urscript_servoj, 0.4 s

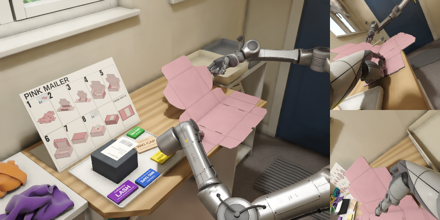R joints 66 64 -62 72 -48 37 -130, 772 -202 931, 5 96 -26, 89 -16 -43, 73, tips 9 -10 133, 16 111 135, 6 47 80, -11 43 71. L joints 48 57 -34 97 114 -63 -48, 650 187 782, 5 -37 -93, -13 92 -37, 0, tips 28 -87 100, 32 -123 129, 6 -44 69, -10 -40 63. Torso joints 506. Base. Camera 169 1099 1591, 48 -71 -52, -83 -56 0
servoj([1.1439, 1.1245, -1.0782, 1.2649, -0.8412, 0.6527, -2.2710]) # right
rq_move(75) # right
set_thumb([0.009, -0.010, 0.133]) # right
set_index([0.016, 0.111, 0.135]) # right
set_middle([0.006, 0.047, 0.080]) # right
set_ring([-0.011, 0.043, 0.071]) # right
servoj([0.8397, 0.9890, -0.5877, 1.6862, 1.9982, -1.0916, -0.8321]) # left
rq_move(255) # left
set_thumb([0.028, -0.087, 0.100]) # left
set_index([0.032, -0.123, 0.129]) # left
set_middle([0.006, -0.044, 0.069]) # left
set_ring([-0.010, -0.040, 0.063]) # left
set_torso([0.506])
set_base([0.000, 0.000, 0.0000])

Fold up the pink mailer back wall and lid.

servoj([1.1432, 1.1268, -1.0709, 1.2702, -0.8408, 0.6551, -2.2809]) # right
set_index([0.016, 0.113, 0.134]) # right
set_middle([0.006, 0.047, 0.079]) # right
servoj([0.8455, 0.9837, -0.6126, 1.6880, 1.9682, -1.0914, -0.8227]) # left
set_thumb([0.027, -0.081, 0.106]) # left
set_index([0.031, -0.110, 0.134]) # left
set_middle([0.006, -0.043, 0.069]) # left
set_ring([-0.010, -0.040, 0.064]) # left
set_torso([0.505])
set_base([0.000, 0.000, 0.0002])
